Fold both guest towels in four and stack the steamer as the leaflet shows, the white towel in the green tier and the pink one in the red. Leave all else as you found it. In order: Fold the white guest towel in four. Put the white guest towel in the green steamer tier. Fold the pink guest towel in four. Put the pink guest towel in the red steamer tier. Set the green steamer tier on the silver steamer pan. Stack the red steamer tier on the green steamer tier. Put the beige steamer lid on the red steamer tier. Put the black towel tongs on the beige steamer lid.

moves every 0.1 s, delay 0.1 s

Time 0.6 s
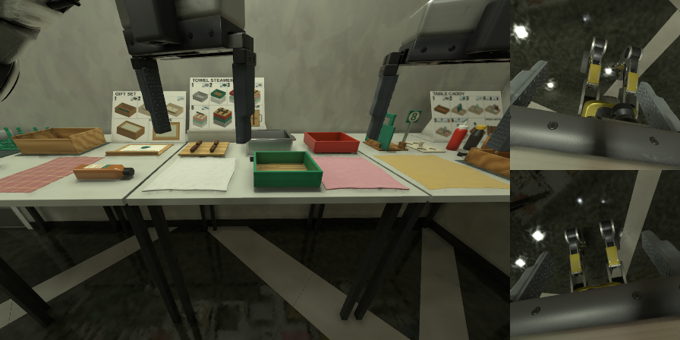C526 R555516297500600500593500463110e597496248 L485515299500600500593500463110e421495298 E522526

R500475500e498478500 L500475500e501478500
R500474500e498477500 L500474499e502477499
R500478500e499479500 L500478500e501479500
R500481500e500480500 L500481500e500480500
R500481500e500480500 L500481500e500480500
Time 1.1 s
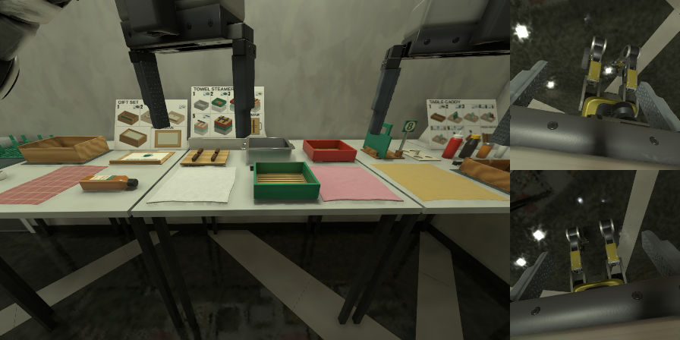C526 R555515297500600500593500463110e596495248 L485513299500600500593500463110e421494298 E522526

R500480500e500480500 L500479500e500480500
R500481500e500480500 L500480500e500480500
R500480500e500480500 L500481500e500480500
R500479500e500480500 L500480500e500480500
R500481500e500481500 L500481500e500480500
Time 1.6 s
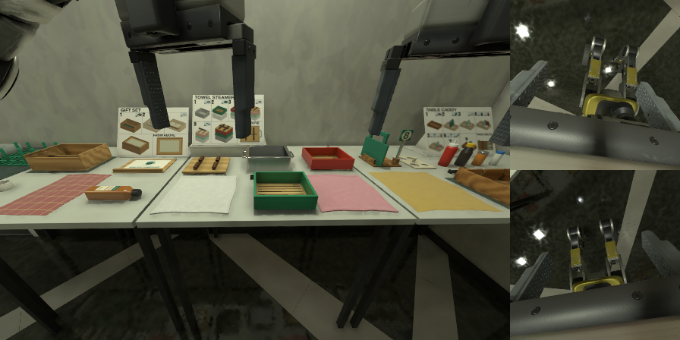C526 R555515297500600500593500463110e596495248 L485513298500600500593500463110e421494298 E522526

R500482500e500481500 L500481500e500481500
R500481500e500481500 L500481500e500481500
R500480500e500481500 L500481500e500481500
R500482500e500481500 L500482500e500481500
R500482500e500481500 L500482500e500481500
